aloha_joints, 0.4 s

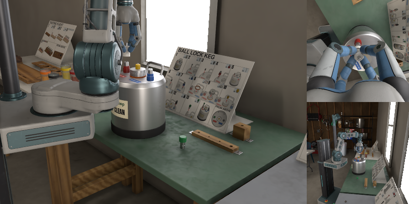R joints 49 -107 11 90 0 79 109, 365 195 313, 0 0 -100, 63 -77 0, 17, tips 0 -17 156, 20 0 157, 0 19 157, -16 0 156. Torso joints 592. Base. Camera -64 -1020 554, 39 86 -34, 91 -41 1
[0.854, -1.874, 0.198, 1.565, -0.004, 1.378, 1.909, 0.11, 0.000, -0.017, 0.156, 0.020, 0.000, 0.157, 0.000, 0.019, 0.157, -0.016, 0.000, 0.156, 0.592, 0.000, 0.000, 0.000]

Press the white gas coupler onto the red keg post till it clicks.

[0.879, -1.913, 0.177, 1.615, 0.034, 1.313, 1.886, 0.01, 0.001, 0.000, 0.147, -0.010, 0.000, 0.139, 0.003, -0.009, 0.140, 0.008, 0.000, 0.140, 0.592, 0.000, 0.000, 0.000]
